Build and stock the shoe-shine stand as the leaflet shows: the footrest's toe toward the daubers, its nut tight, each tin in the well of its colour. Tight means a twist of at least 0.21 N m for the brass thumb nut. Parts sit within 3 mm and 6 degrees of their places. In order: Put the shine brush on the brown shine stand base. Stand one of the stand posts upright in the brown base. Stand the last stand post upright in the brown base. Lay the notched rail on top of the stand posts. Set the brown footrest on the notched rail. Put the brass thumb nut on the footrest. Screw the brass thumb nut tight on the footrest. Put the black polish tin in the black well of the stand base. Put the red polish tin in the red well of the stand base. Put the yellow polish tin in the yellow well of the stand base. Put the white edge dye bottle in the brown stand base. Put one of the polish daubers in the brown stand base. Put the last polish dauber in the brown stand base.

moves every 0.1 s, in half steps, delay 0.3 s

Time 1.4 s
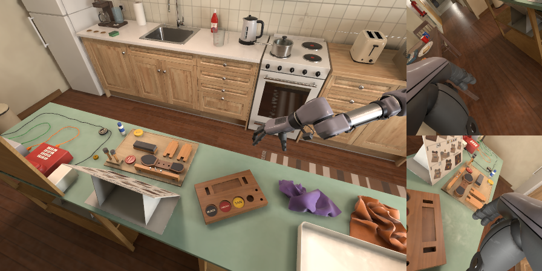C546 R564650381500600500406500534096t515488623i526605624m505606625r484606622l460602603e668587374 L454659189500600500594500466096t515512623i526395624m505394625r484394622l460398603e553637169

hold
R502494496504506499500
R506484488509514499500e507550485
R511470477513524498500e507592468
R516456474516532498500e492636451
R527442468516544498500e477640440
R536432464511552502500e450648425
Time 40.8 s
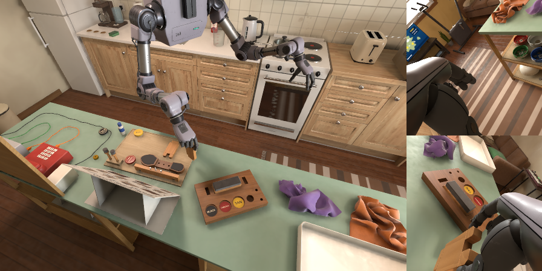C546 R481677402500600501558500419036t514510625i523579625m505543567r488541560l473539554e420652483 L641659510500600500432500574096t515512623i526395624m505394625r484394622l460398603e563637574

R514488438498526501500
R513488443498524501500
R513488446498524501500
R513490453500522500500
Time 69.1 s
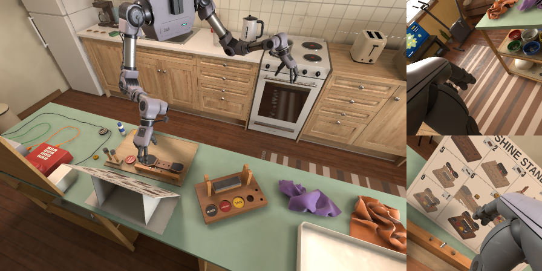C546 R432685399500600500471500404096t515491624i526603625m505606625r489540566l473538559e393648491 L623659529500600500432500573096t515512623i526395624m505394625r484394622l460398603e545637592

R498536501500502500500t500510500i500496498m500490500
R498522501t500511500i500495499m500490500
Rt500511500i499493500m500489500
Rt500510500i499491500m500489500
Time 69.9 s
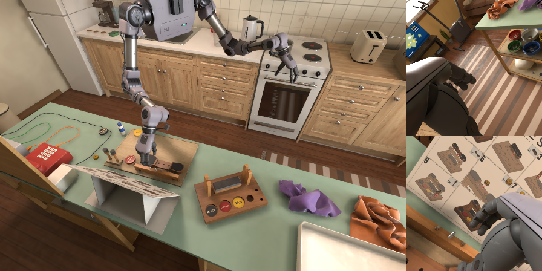C546 R431695400500600500470500405048t515518624i524583625m505579625r489540566l473538559e395649493 L623659529500600500432500573096t515512623i526395624m505394625r484394622l460398603e545637592

R503500500t501507499i500496499m500495499r500500499
R503500500t500499500i500499500m500499500r500500501
Rt500503500i500498500m500498500r500500501
Rt500498501i500500501m500502501
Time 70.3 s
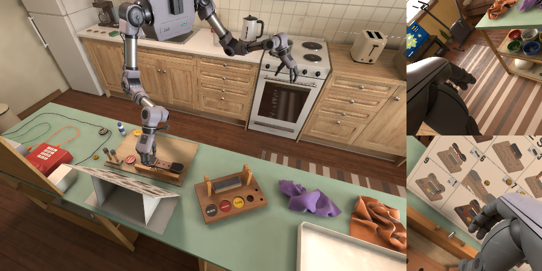C546 R431696400500600500470500405039t515520624i523574625m505574625r489540566l473538559e395649493 L623659529500600500432500573096t515512623i526395624m505394625r484394622l460398603e545637592

hold
R504506492t500498500
R512518476
R518534467
R520546466
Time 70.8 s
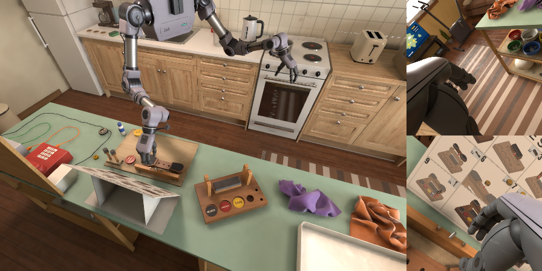C546 R432696400500600500470500405037t515521625i523573626m505573626r489540566l473538559e396649493 L623659529500600500432500573096t515512623i526395624m505394625r484394622l460398603e545637592

R513552473
R508550484
R503546493
R502542499
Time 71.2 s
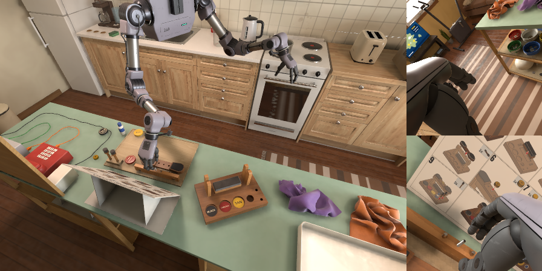C546 R435703393500600500470500405038t515520624i523573626m505574626r489540566l473538559e404649488 L623659529500600500432500573096t515512623i526395624m505394625r484394622l460398603e545637592

R500526500
hold
R500502500
hold
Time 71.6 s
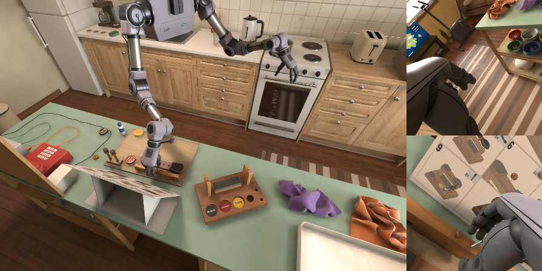C546 R436712392500600500470500405038t515520624i523573626m505574626r489540566l473538559e407649488 L623659529500600500432500573096t515512623i526395624m505394625r484394622l460398603e545637592

hold
Rt500503500i500495500m500496500
Rt500505500i499494500m500494500
Ri499493499
Rt500504500i499493499m500494499
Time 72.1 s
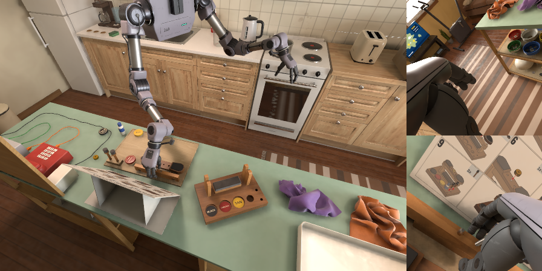C546 R436713392500600500470500405037t515521624i523572626m505573626r489540566l473538559e407649488 L623659529500600500432500573096t515512623i526395624m505394625r484394622l460398603e545637592

Rt500504500m500494500
Ri500496500m500495500
Rt500504500i500497500m500495500
Rt500504500i500501500m500495500
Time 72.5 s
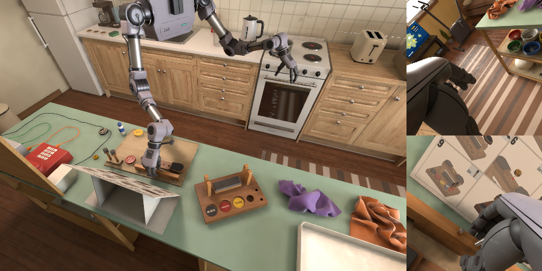C546 R436713392500600500470500405023t515527624i522563625m505565625r489540566l473538559e407649488 L623659529500600500432500573096t515512623i526395624m505394625r484394622l460398603e545637592

Rt500504500m500495500
Rt500502499i500499500m500498499
Rt501509497i500494499m500495497r500500498l500500499
Rt501517494i499491497m500492495r500500497l500500497
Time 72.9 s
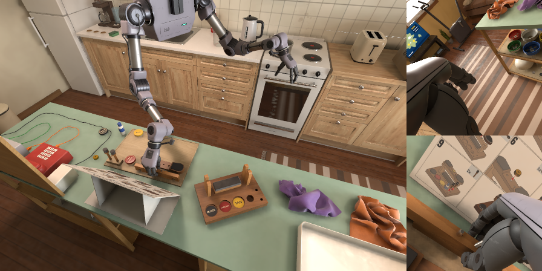C546 R436713392500600500470500405017t515530625i522563625m505560626r489540566l473538559e407649488 L623659529500600500432500573096t515512623i526395624m505394625r484394622l460398603e545637592

Rt502519494i499491497m500490495r500500497
Rr500500497l500500498
Rr500500497l500500498
Rr500500497l500500498
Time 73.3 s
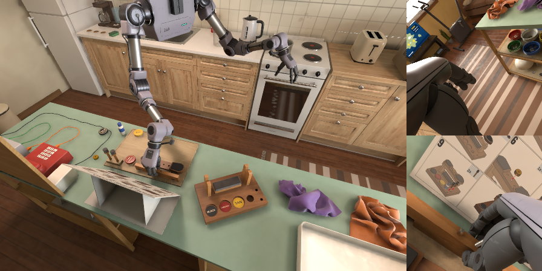C546 R436713392500600500470500405013t515532624i522560625m505560625r489540564l473538557e407649488 L623659529500600500432500573096t515512623i526395624m505394625r484394622l460398603e545637592

Rr500500497l500500498
hold
R500488500r500501497l500501498
R502466499
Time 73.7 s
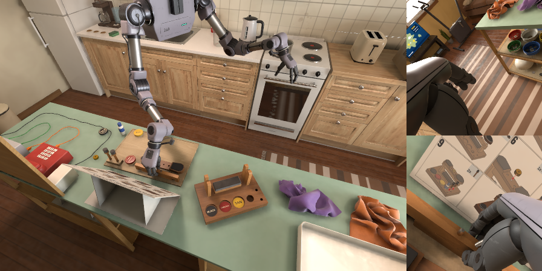C546 R436713392500600500470500405013t515532624i522560625m505560625r489540560l473538555e407649488 L623659529500600500432500573096t515512623i526395624m505394625r484394622l460398603e545637592

R509444496500494500500
R525428490500488500500r500501499l500501498
R541416482500480500500
R556404475502474499500
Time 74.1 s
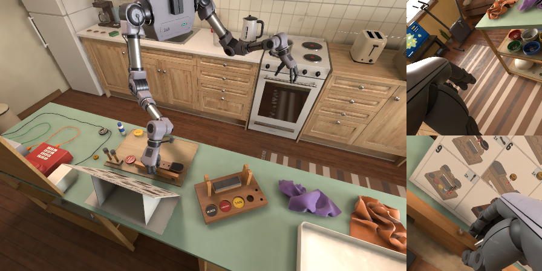C546 R437707392500600500472500404013t515532624i522560625m505560625r488541557l473539553e406649488 L623659529500600500432500573096t515512623i526395624m505394625r484394622l460398603e545637592

R560404474502470499500t501517494r500501499l500501500
R563402474500470500500
R560412477500472500500
R555418477500474500500
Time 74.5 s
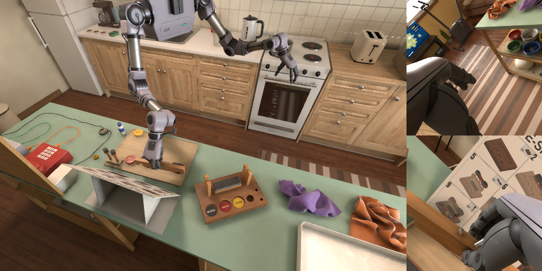C546 R447688387500600500489500401013t515532624i522560625m505560625r488542556l472540551e408647483 L623659529500600500432500573096t515512623i526395624m505394625r484394622l460398603e545637592

R545432480500478500500
R540438483500482500500
R529456489502488499500
R514478495502494499500
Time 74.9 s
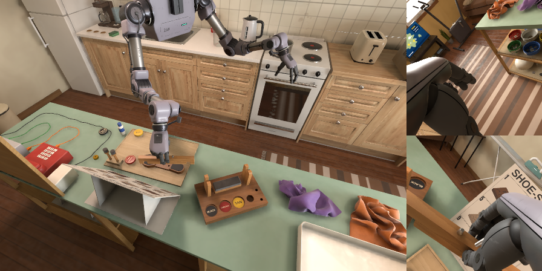C546 R457673383500600499505499400013t515532624i522560625m505560625r488543556l472540551e414644478 L623659529500600500432500573096t515512623i526395624m505394625r484394622l460398603e545637592

hold
hold
hold
B504502505
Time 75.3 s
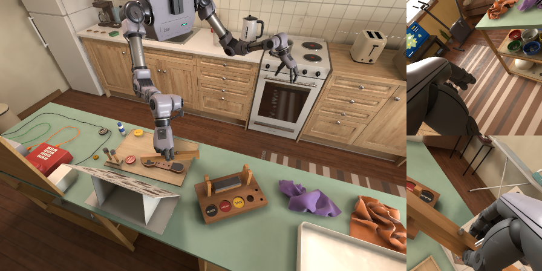C546 R462666382500600500513500401013t515532624i522560625m505560625r488543556l472540551e418641473 L623659529500600500432500573096t515512623i526395624m505394625r484394622l460398603e545637592

B516507517
B530514534
B541519546
B543521549
B538518542
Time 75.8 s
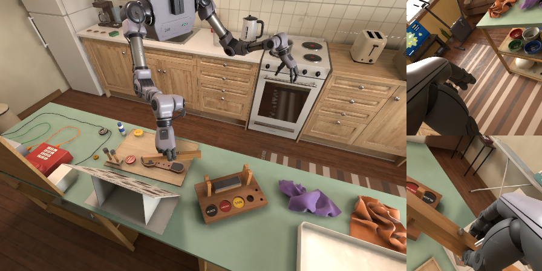C546 R470666381500600500516500401013t515532624i522560625m505560625r488543556l472540551e428641470 L627660533500600500430500571096t515512623i526395624m505394625r484394622l460398603e549637594

B523510525
hold
hold
hold
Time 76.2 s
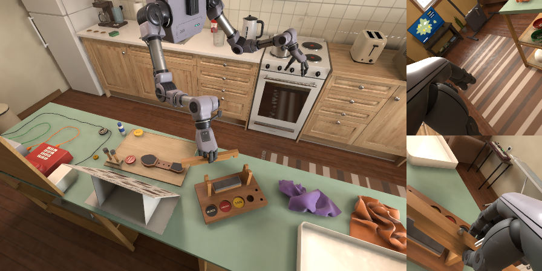C546 R512666379501600500528500404013t515532624i522560625m505560625r488543556l472540551e456641462 L648659550500600500421500561096t515512623i526395624m505394625r484394622l460398603e561637600

hold
hold
hold
R516514491
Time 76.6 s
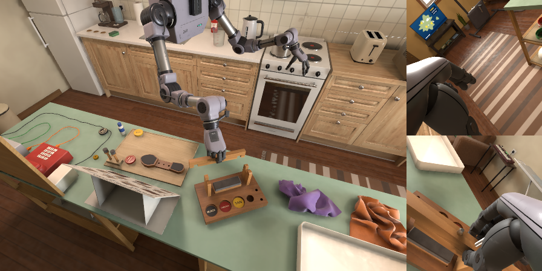C546 R513666379500600500529500404013t515532624i522560625m505560625r488543556l472540551e455641462 L648659551500600500421500561096t515512623i526395624m505394625r484394622l460398603e561637600

R533528484497498500500
R547540476497496500500
R548546475497496500500
R545548477497496500500
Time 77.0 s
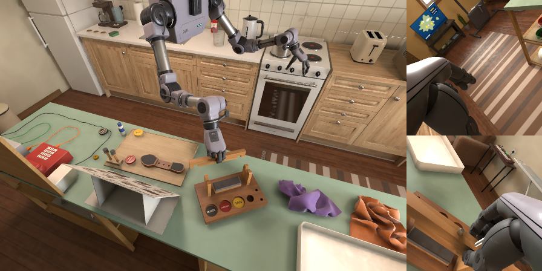C546 R514667378500600500529500404013t515532624i522560625m505560625r488543556l472540551e456641462 L648659551500600500421500561096t515512623i526395624m505394625r484394622l460398603e561637600

R534546485
R517540490
R506534495497500500500
R502520499
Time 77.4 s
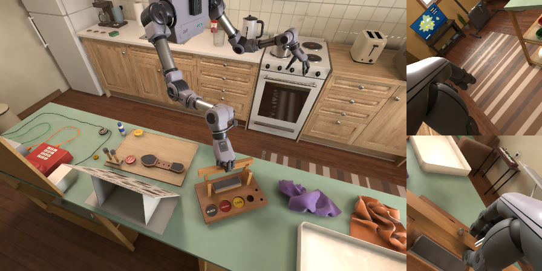C546 R523676374500600499531499405013t515532624i522560625m505560625r488543556l472540551e466637462 L648659551500600500421500561096t515512623i526395624m505394625r484394622l460398603e561637600

hold
hold
hold
hold
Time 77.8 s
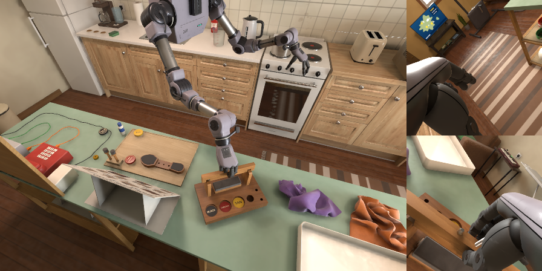C546 R525683372500600498532498405013t515532624i522560625m505560625r488543556l472540551e469636462 L648659551500600500421500561096t515512623i526395624m505394625r484394622l460398603e561637600

hold
R497498500
hold
hold
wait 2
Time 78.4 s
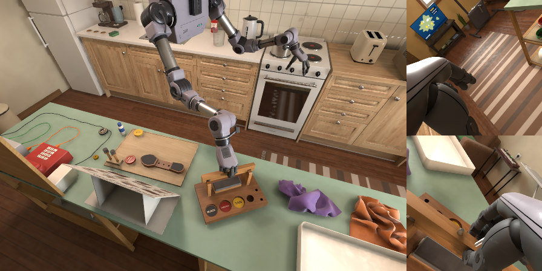C546 R525683372501600498532498405013t515532624i522560625m505560625r488543556l472540551e469636462 L648659551500600500421500561096t515512623i526395624m505394625r484394622l460398603e561637600

R500502500
R502504499
R503506500499500498500
R500508500
R500510500
R500510500
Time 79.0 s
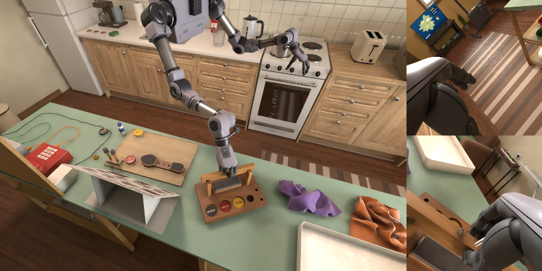C546 R525684372501600498532498405013t515532624i522560625m505560625r488543556l472540551e469636462 L648659551500600500421500561096t515512623i526395624m505394625r484394622l460398603e561637600

R500508500
R500510500
R500510500
R500510500
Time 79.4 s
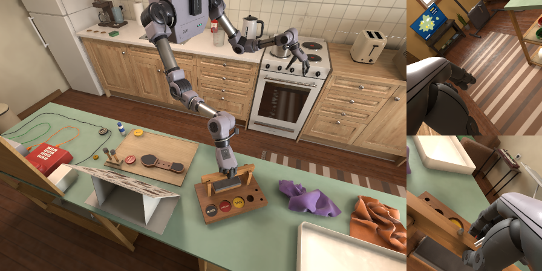C546 R526686372501600497532497405013t515532624i522560625m505560625r488543556l472540551e468637462 L648659551500600500421500561096t515512623i526395624m505394625r484394622l460398603e561637600

R500510500
R500510500
R500510500i499490497m500491496
R500508500
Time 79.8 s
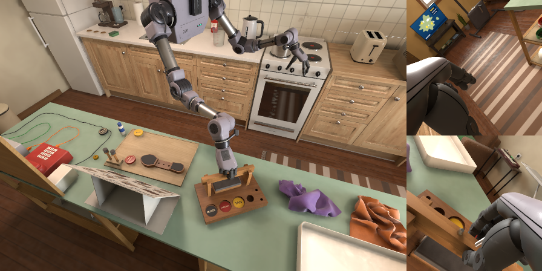C546 R525688372501600497532497405013t515532624i522560625m505560625r488543556l472540551e469637463 L648659551500600500421500561096t515512623i526395624m505394625r484394622l460398603e561637600

R500506500
hold
hold
hold
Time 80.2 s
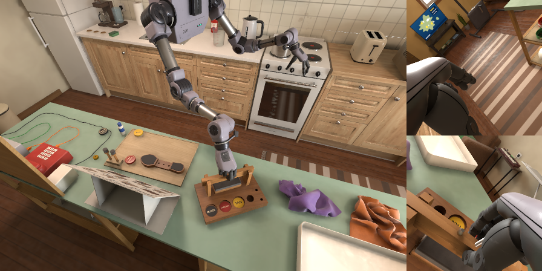C546 R525690372501600497532497405013t515532624i522560625m505560625r488543556l472540551e469637463 L648659551500600500421500561096t515512623i526395624m505394625r484394622l460398603e561637600

Rt501509498i500495498m500495498
Rt500499500i500499500m500499500
Ri500501500m500501500
hold
Rt500500499i500501500m500501500
Rt500499500i500501500m500501500
Rt500495500i500505500m500505500
Rt500492501i501509500m500509500r500498505l500498504
Rt500494501i501507500r500497506l501497505
Rt500498501m500504500r500498507l501498506
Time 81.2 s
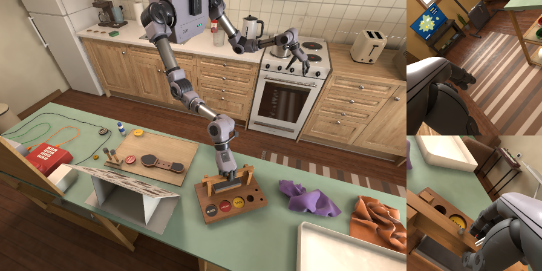C546 R525690372501600497532497405018t515530624i522563625m505562626r488543556l472540551e469637463 L648659551500600500421500561096t515512623i526395624m505394625r484394622l460398603e561637600

Rr500500505l500499504
Rr500500504l500500503
R500488500
R500466500
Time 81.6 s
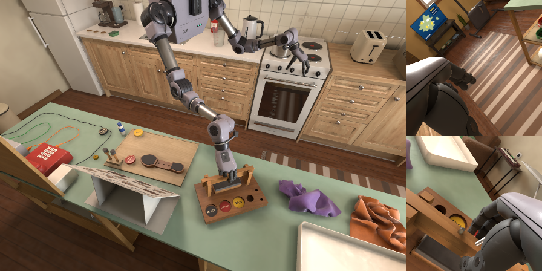C546 R525690372501600497532497405033t515523625i523570625m505571626r489540563l473537557e469637463 L648659551500600500421500561096t515512623i526395624m505394625r484394622l460398603e561637600

R488442501500490500500
R472426506501476502500
R451420514503460500500
R434416521503444500500
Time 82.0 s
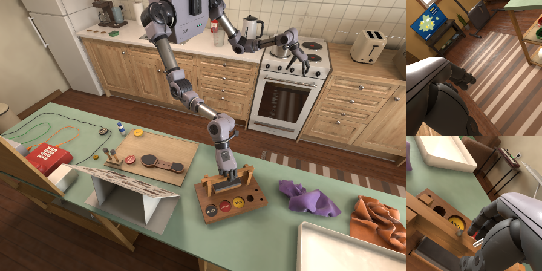C546 R525686372502600497532497405032t515524625i523571625m505571626r489540566l473538559e467637462 L648659551500600500421500561096t515512623i526395624m505394625r484394622l460398603e561637600

R422414525501434502500
R418414527501430502500
R420416526503428500500
R420424526503428500500
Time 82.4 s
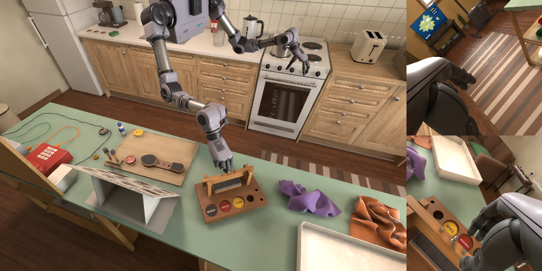C546 R515669376501600498560497420032t515524625i523571625m505571626r489540566l473538559e446639457 L648659551500600500421500561096t515512623i526395624m505394625r484394622l460398603e561637600

R418440527503428500500
R418466527504428499500
R418498527504430499500
R420526526503430500500
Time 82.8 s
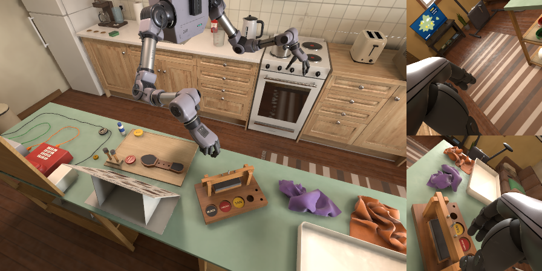C546 R500655380501600498588498453032t515524625i523571625m505571626r489540566l473538559e423628447 L648659551500600500421500561096t515512623i526395624m505394625r484394622l460398603e561637600

R417548525503430500500
R419560524502430499500
R419566524502430499500
R420566526503432500500
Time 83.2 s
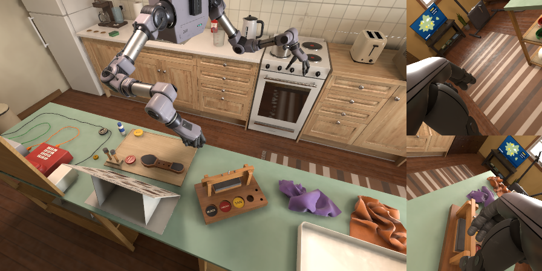C546 R482655387500600499600500508032t515524625i523571625m505571626r489540566l473538559e400605440 L648659551500600500421500561096t515512623i526395624m505394625r484394622l460398603e561637600

R423566526501432502500
R423564526501434502500
R426562524501438502500
R432556522501442502500
